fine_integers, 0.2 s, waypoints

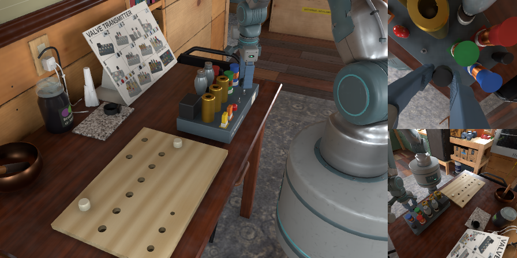R 492 -306 102, 5 -5 -100, 68 -73 7, 39. Camera -32 693 696, 48 -64 -59, -80 -60 0
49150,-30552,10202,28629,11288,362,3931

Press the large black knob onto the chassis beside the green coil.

49197,-30560,9373,28659,11155,398,2951
